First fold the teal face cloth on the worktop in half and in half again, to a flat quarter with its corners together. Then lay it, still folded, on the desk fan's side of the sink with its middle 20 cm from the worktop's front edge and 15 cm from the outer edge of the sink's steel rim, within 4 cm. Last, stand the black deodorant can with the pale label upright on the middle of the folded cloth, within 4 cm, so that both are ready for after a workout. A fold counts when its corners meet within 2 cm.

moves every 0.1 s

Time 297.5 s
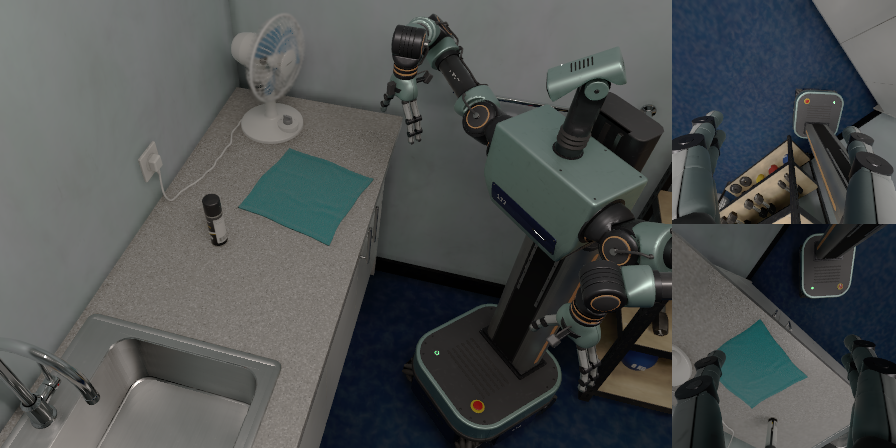C548 R545735550500600500549500413126t500425646i512574647m488574647e571711617 L618759393500600500451500587126t500575645i512426647m488426647e696685387

R501499500 L501499500
R501498500e500499500 L501498500
R501495501e498498500 L501495501
R501490501e499493500 L501490501e500491500
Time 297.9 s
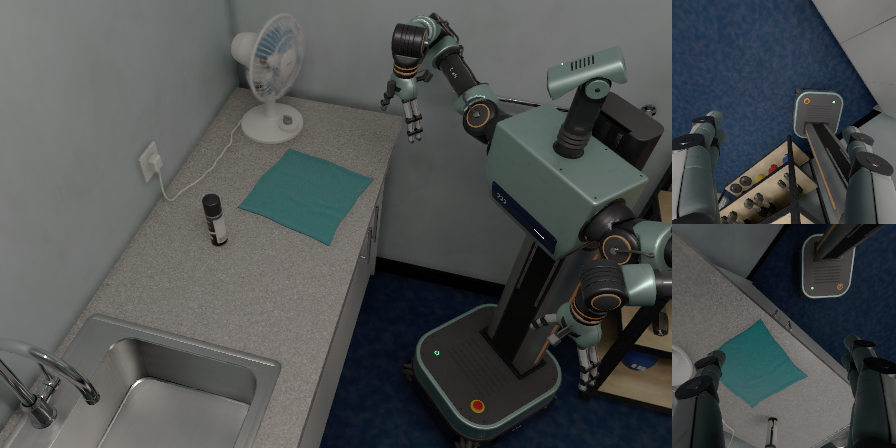C548 R545734550500600500549500413126t500425646i512574647m488574647e571710617 L618758393500600500451500587126t500575645i512426647m488426647e695683387

R501485501e500486500 L501486501e501488499
R502481500e500481500 L501481500e500483499
R502478499e506473500 L502478500e500479501
R501474500e515461500 L501474500e500474504
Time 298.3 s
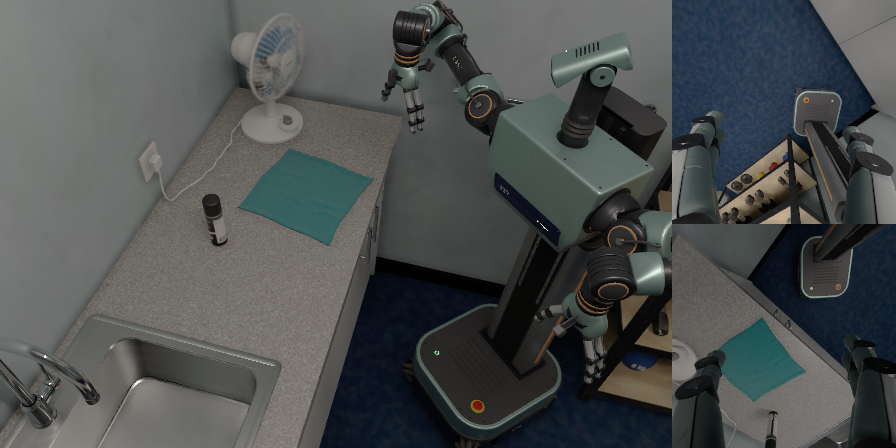C548 R545726550500600500549500413126t500425646i512574647m488574647e572701617 L618750393500600500451500587126t500575645i512426647m488426647e696676387

R501473500e515461500 L501474500e500473505
R502476500e504474500 L501477501e500477501
R501478500e500480500 L501478501e500480500
R500479500e501479500 L500478500e500479500
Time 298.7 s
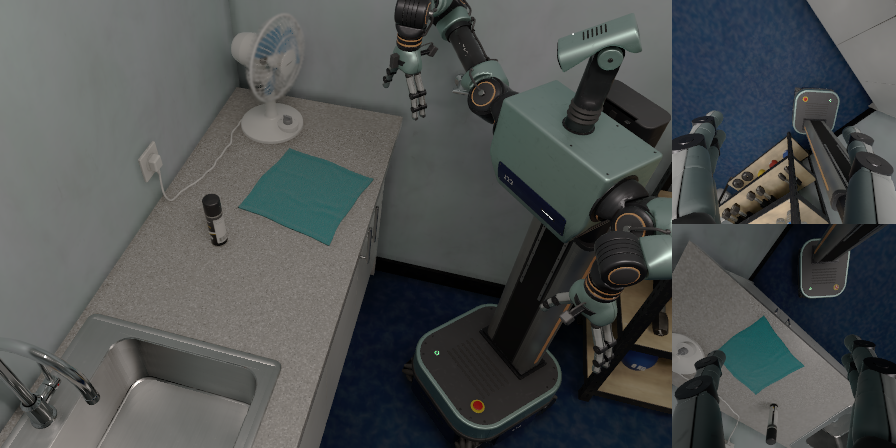C548 R545716550500600500549500413126t500425646i512574647m488574647e576687617 L618740393500600500451500587126t500575645i512426647m488426647e696665388

R500478500e502477500 L500478500e500478501
R501480500e498482500 L501480501e500481499
R502479501e499481500 L502479501e500481499
R502479501e499482500 L501479500e500481499
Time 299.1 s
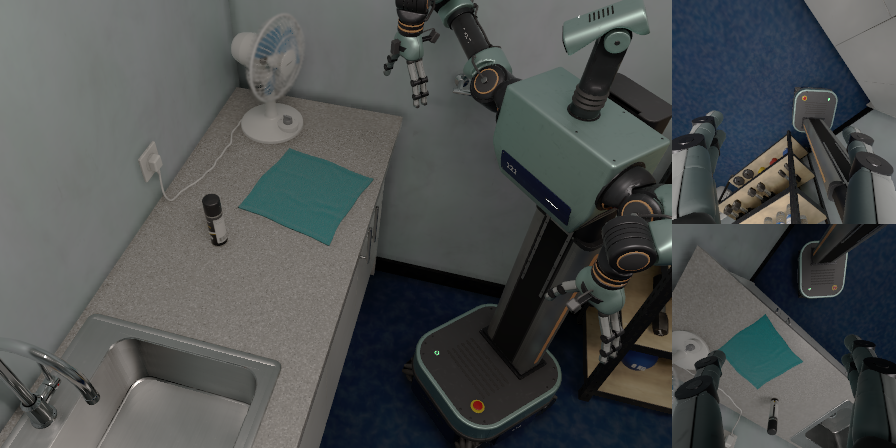C548 R545706550500600500549500413126t500425646i512574647m488574647e576678617 L618730393500600500451500587126t500575645i512426647m488426647e696656388

R501480500e498483500 L501481500e500481499
R501479500e500479500 L501480501e500480500
R501478500e503476500 L501478501e500478501
R501479500e499481500 L501479500e500480500
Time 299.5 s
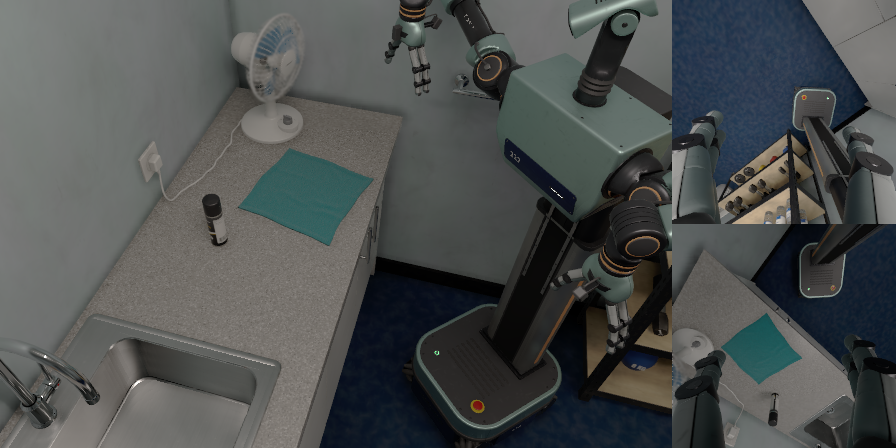C548 R545696550500600500549500413126t500425646i512574647m488574647e576668617 L618720393500600500451500587126t500575645i512426647m488426647e695647388

R501479501e498481500 L501479500e500480499
R501478501e501479500 L501478500e500479500
R501478500e502478500 L501478501e500479501
R502480500e499481500 L501480501e500480499
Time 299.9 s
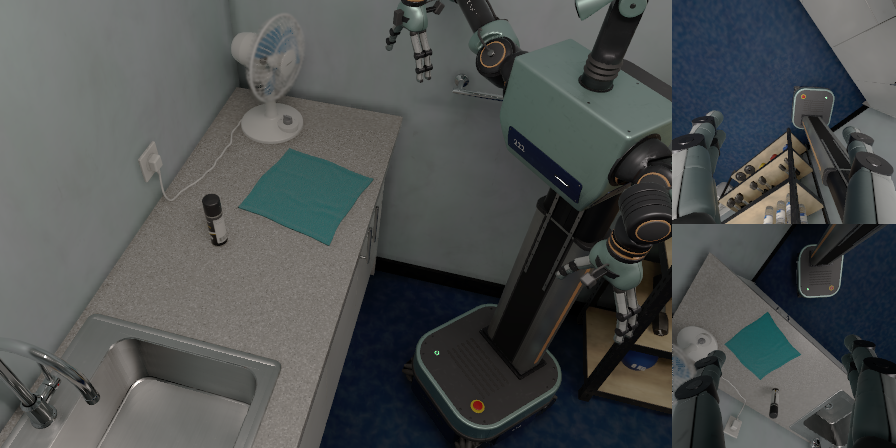C548 R545687550500600500549500413126t500425646i512574647m488574647e576659617 L618711393500600500451500587126t500575645i512426647m488426647e696638388

R502479500e500479500 L501478500e500479500
R501479500e500479500 L501479500e500480500
R501479501e499481500 L501479500e500480499
R501480501e498483500 L501480501e500481499
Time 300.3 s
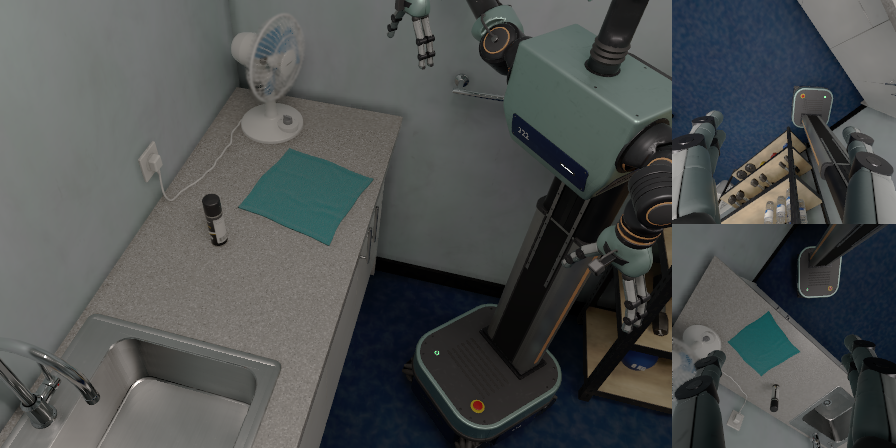C548 R545679550500600500549500413126t500425646i512574647m488574647e576651617 L618704393500600500451500587126t500575645i512426647m488426647e695629388

R501479500e498482500 L501480501e500481499
R501481500e493487500 L501482501e500483497
R501484501e483499500 L501484500e500486494
R501488501e486502500 L501488500e500490496
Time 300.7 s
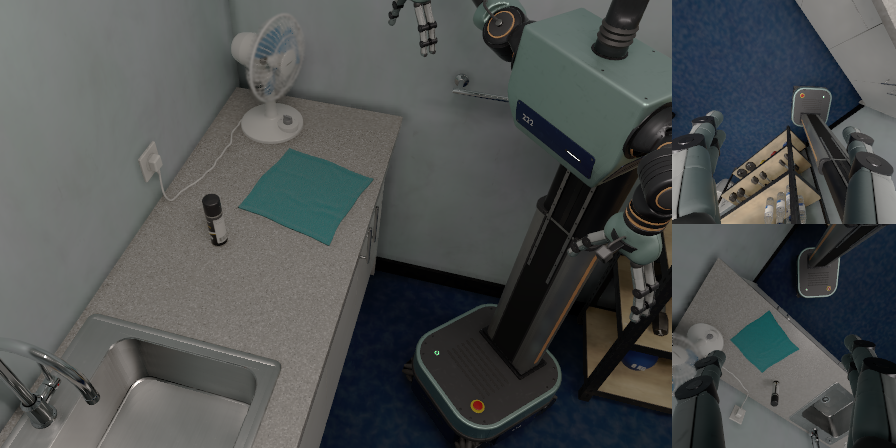C548 R545671550500600500549500413126t500425646i512574647m488574647e572646617 L618695393500600500451500587126t500575645i512426647m488426647e695621387

R501493500e495498500 L501492500e500493499
hold
hold
L502499501
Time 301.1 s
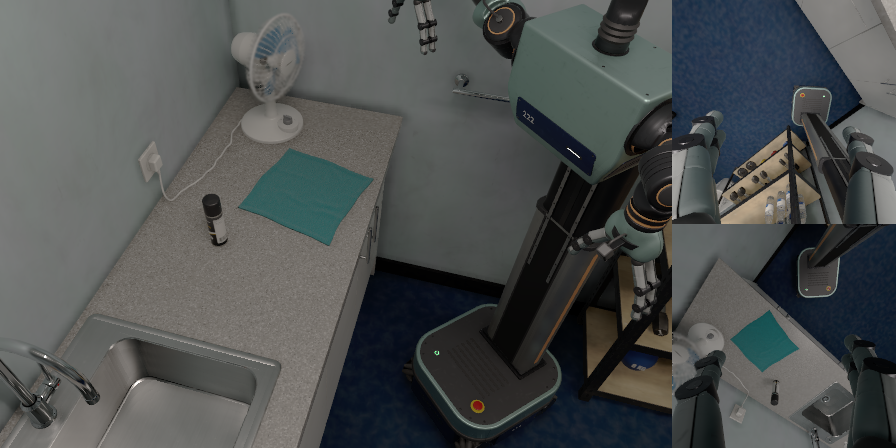C548 R544670550500600500549500413126t500425646i512574647m488574647e571646617 L618694393500600500451500587126t500575645i512426647m488426647e695620386

hold
hold
R506507491497495495500t500506500i500494500m500494500
R512516481495491490500t500512500i500488500m500488500
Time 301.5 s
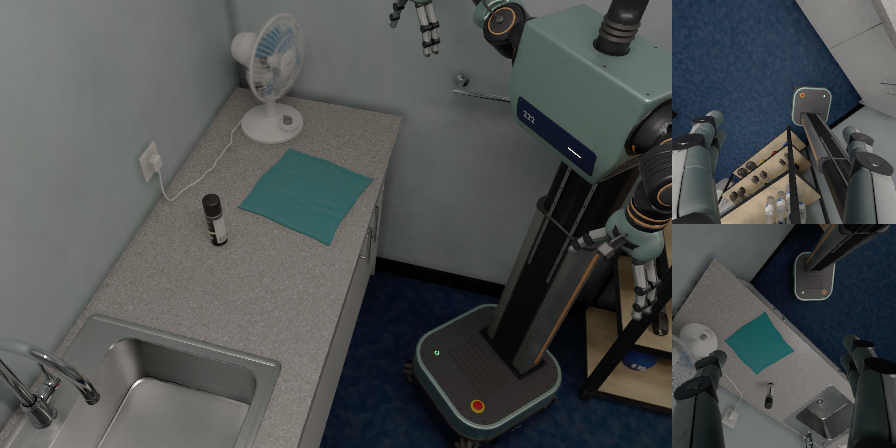C548 R546672547505600497554495416124t500428646i512570647m488570647e570646617 L618694393500600500451500587126t500575645i512426647m488426647e695619387

R517522473492487485500t500511500i500489500m500489500
R523524467489486481500t500510499i500490499m500490499
R527523464486487480500t500507500i500489500m500489500
R530519463483488479500t500506500i500489500m500489500
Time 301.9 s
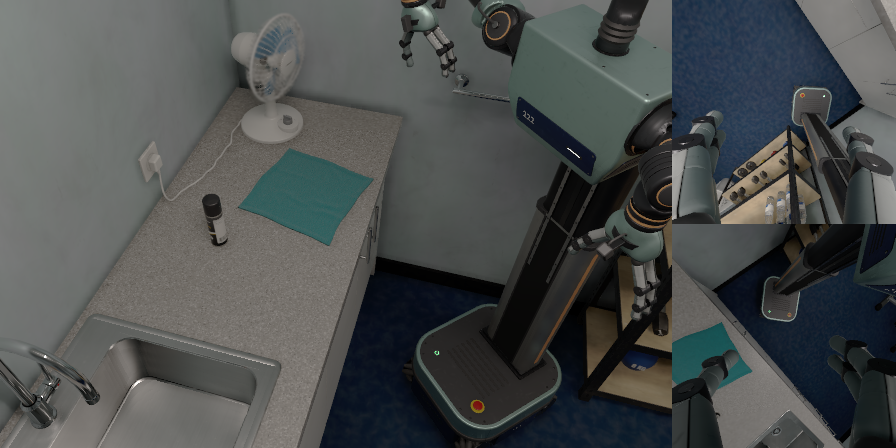C548 R557683533534593484563465431097t500441646i512556647m488556647e565646614 L618694393500600500451500587126t500575645i512426647m488426647e695619387

R531514462480490478500t500505500i500488500m500488500
R531511461479494478500t500506500i500489500m500489500e485517495
R527505459477498478500t500507500i500489500m500489500e487519496
R524500455474502477500t500508500i500488500m500488500e488515497
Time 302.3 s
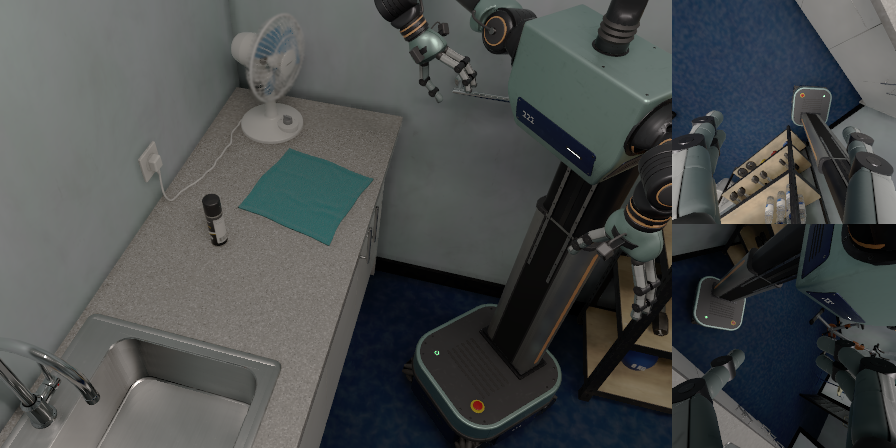C548 R570686514564566461549426454077t500448646i512543647m488543647e559654612 L618694393500600500451500587126t500575645i512426647m488426647e695619387

R515496453473507479500t500509500i500488500m500488500e490534496
R505494455475513481500t500509500i500488500m500488500e491545497
R492493454475519483500t500509500i500489500m500489500e497519499
R479496459479523486500t500509500i500495500m500495500e500506500
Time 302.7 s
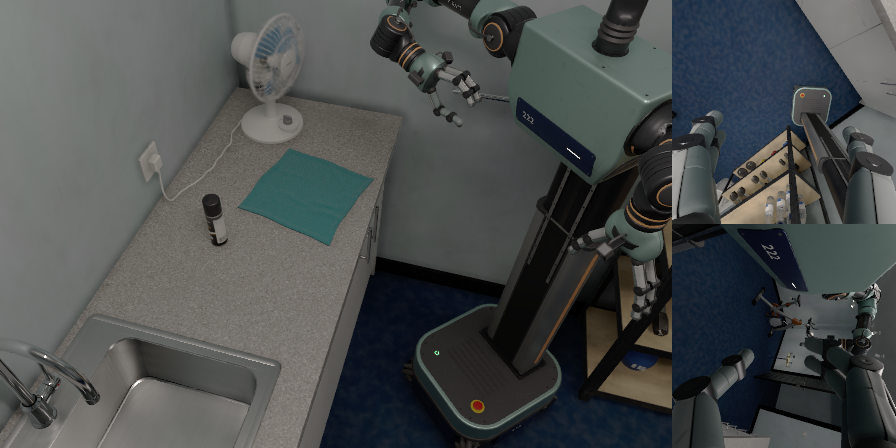C548 R569683494565528429518404479053t500459646i512529647m488529647e555665611 L618694393500600500451500587126t500575645i512426647m488426647e695619387

R468503463484527490500t500511500i500496500m500496500e498500499
R462508471488527493500t500512500e500503500
R458514479493527496500t500503499i500495499m500495499e500507499
R455518485497527498500t500512497i500488497m500488497e500506500
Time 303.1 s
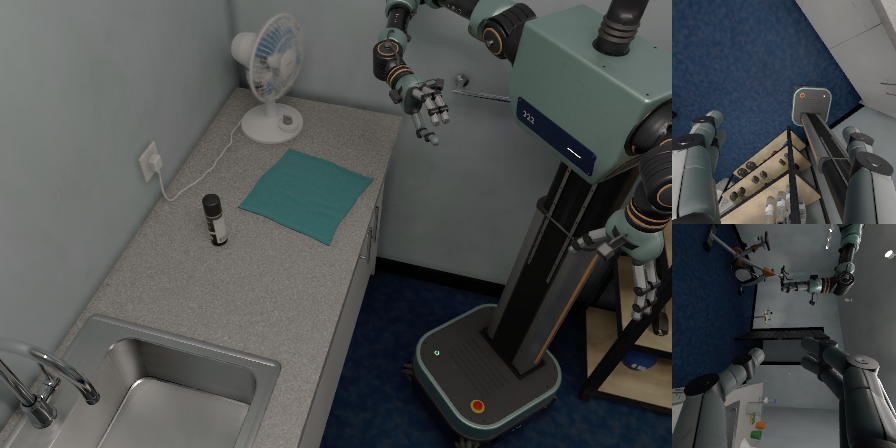C548 R552688482534510406503400491039t500469645i512525646m488525646e556667611 L618694393500600500451500587126t500575645i512426647m488426647e695619387

R455522492500525499500t500504499i500498499m500498499e501503500
R456526497503524500500t500512497i500494498m500494498e500502500
R458528502505522501500t500498501i500506501m500506501e501502501
R461529506507521501500e501501500
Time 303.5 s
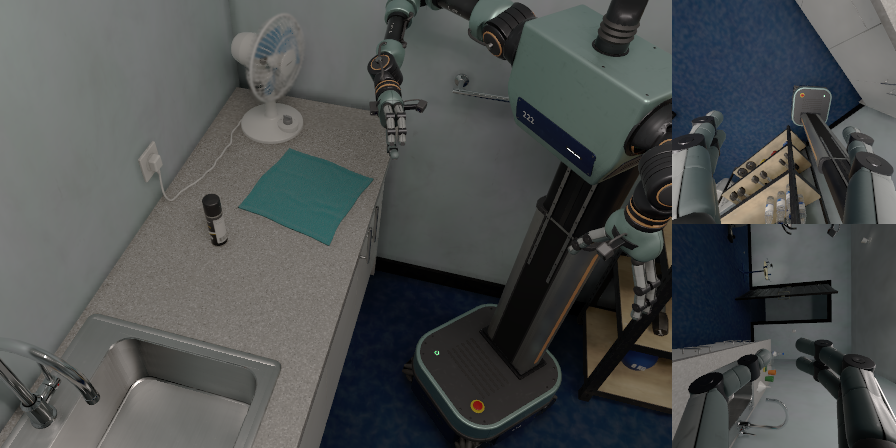C548 R532700482500514401499401486029t500476644i512522645m488522645e556669612 L618694393500600500451500587126t500575645i512426647m488426647e695619387

R466528509508518501500t500495502i500506502m500506502e501501500
R472527511508515501500i500503501m500503501e501502501
R478523511507512501500e502505501
R486515509505508501500e502505501
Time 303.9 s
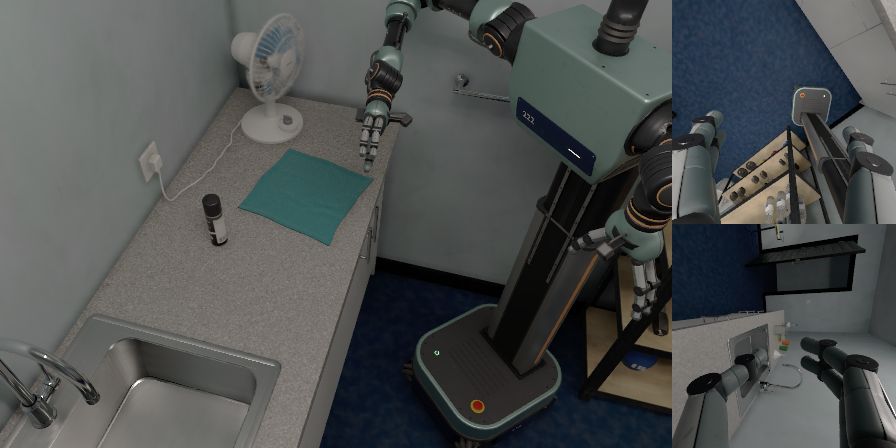C548 R519711486480524405496403476036t500472645i512526647m488526647e556670612 L618694393500600500451500587126t500575645i512426647m488426647e695619387

R492509506504505500500
R494508505504504500500
R494508505503504500500
R493508506503504500500
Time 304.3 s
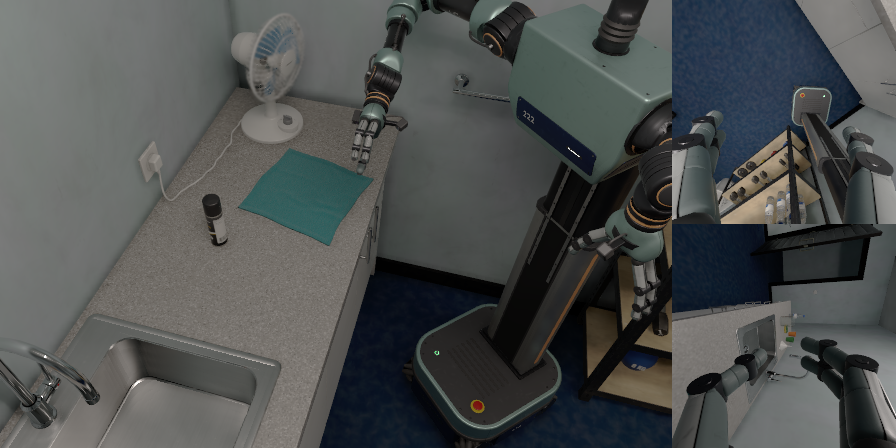C548 R516715488474529408494404471036t500472645i512526647m488526647e558672613 L618694393500600500451500587126t500575645i512426647m488426647e695619386

R493508506503504501500e501502500
R493508506503504501500e500499500
R492510508504505500500e497494499
R491511509505506500500e496489498
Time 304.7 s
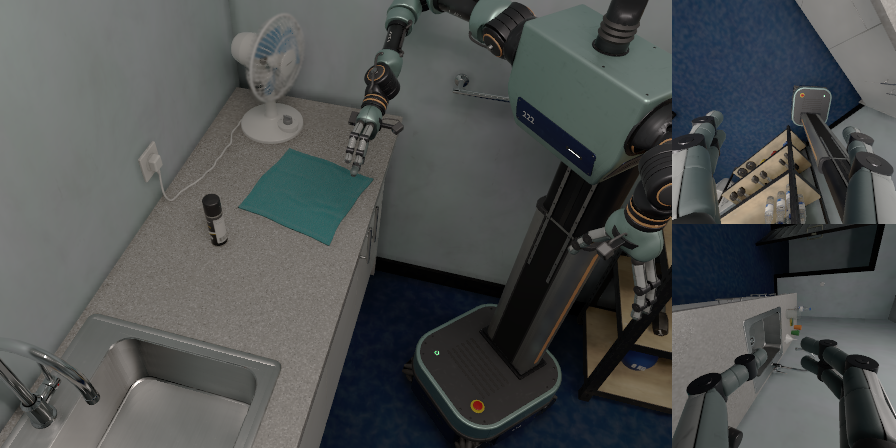C548 R513719491469534411492406467036t500472645i512526647m488526647e558673613 L618694393500600500451500587126t500575645i512426647m488426647e695619387

R491511509505505500500e495489498
R493510509504504500500e497493498
R494510509504504500500e499496499
R494510509504504500500e499499500
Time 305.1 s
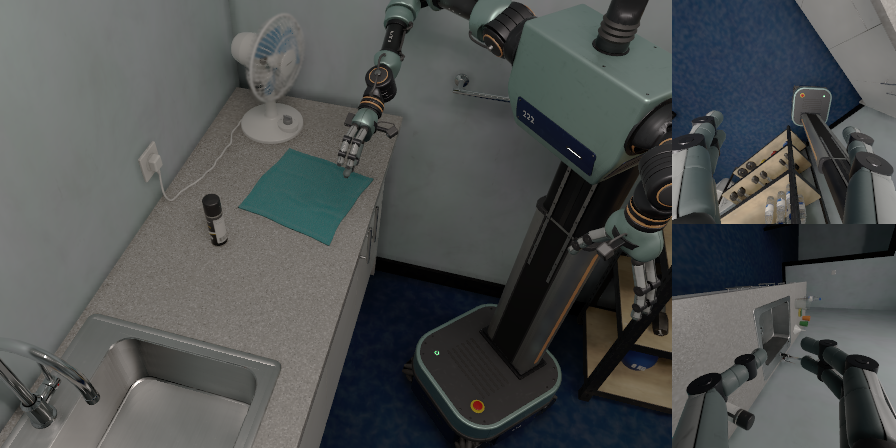C548 R509725495464539416490408462036t500472645i512526647m488526647e556670612 L618694393500600500451500587126t500575645i512426647m488426647e695619387

R490516514507506500500e500500500
R485526523511509499500e500501500
R484533530514510498500e500501500
R485535533516510498500e502503501
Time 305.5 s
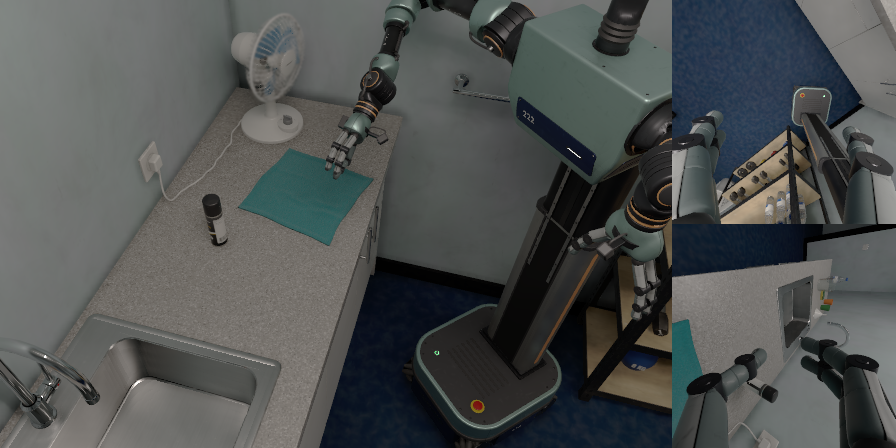C548 R503735503456551427484415450037t500472645i512526647m488526647e557670612 L618694393500600500451500587126t500575645i512426647m488426647e695619387

R488533535517509497500e505509503
R490534537517509496500e510518505
R494533537517507495500e511518504
R498532538517506494500e510518503
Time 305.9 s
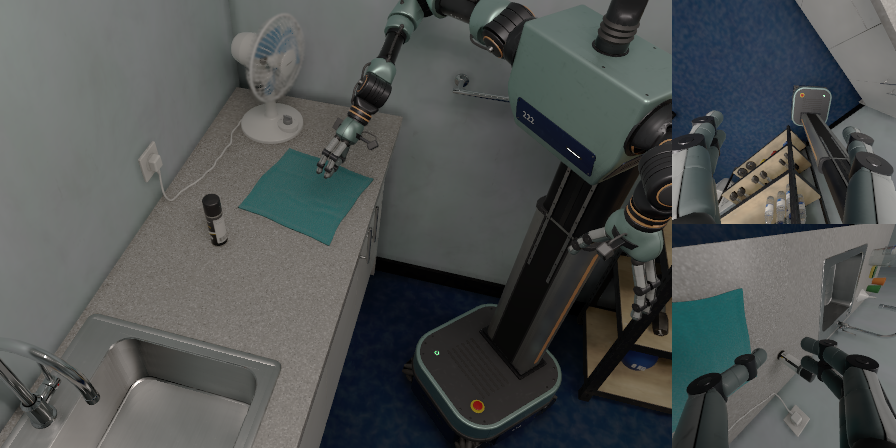C548 R497753522451572451470433432037t500472645i512526647m488526647e560677614 L618694393500600500451500587126t500575645i512426647m488426647e695619387

R500531540517505493500
R503530539517504492500
R506529539517503490500
R510528541516503488500
